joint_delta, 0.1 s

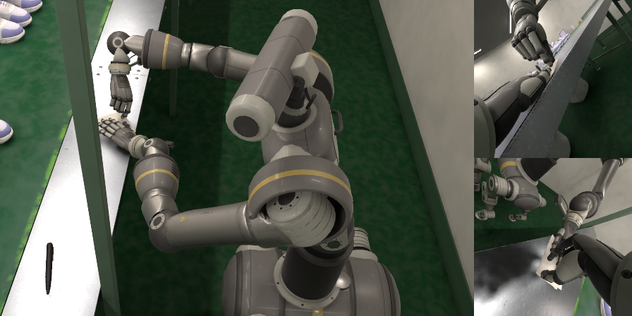R joints 64 52 -29 67 99 -98 -121, 626 -373 823, 26 16 -95, -47 88 2, 11, tips 15 23 105, 18 55 105, 5 36 58, -8 34 51, -18 33 47. L joints 74 -8 -90 70 -8 -43 65, 613 -291 761, 39 -25 -89, -62 64 -45, 25, tips 46 -87 62, 22 -121 81, 3 -129 86, -14 -122 82, -33 -104 71. Torso joints 168. Camera 360 800 1910, -6 -69 -73, -99 -2 11

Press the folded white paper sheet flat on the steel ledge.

R490507505511505502502501t500500500i500500500m500500500r500500500l500500501 L500498498496501500498501t501502501i500500500m500501500r499501501l500500500
